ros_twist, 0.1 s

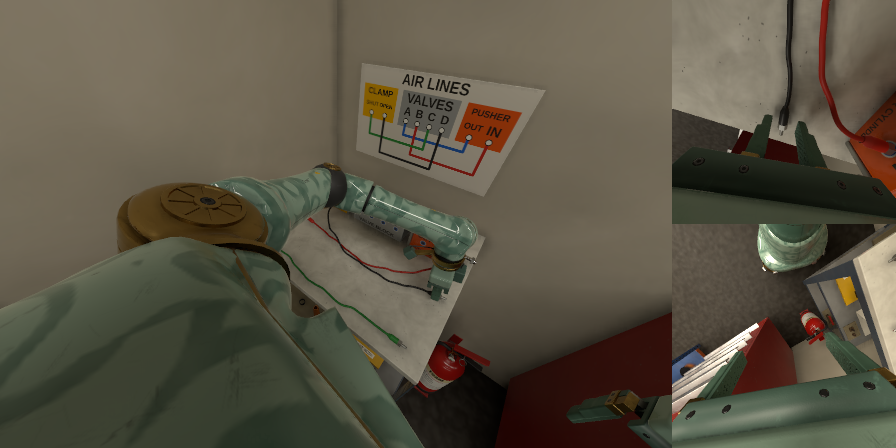R 389 -134 185, 0 0 -100, 0 100 0, 110. L 480 188 31, 6 -13 -99, 89 46 0, 33. Base. Head 59 45. Camera 87 70 586, 37 61 -70, 85 -52 0

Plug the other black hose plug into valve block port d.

right_twist: {linear: {x: 0.000, y: 0.000, z: 0.000}, angular: {x: 0.00, y: 0.00, z: 0.00}}
right_gripper: {position: 0.110}
left_twist: {linear: {x: -0.007, y: -0.003, z: -0.038}, angular: {x: 0.02, y: 0.04, z: -0.06}}
left_gripper: {position: 0.033}
cmd_vel: {linear: {x: 0.000, y: 0.000}, angular: {z: 0.00}}
head: {pan: 0.00, tilt: 0.00}
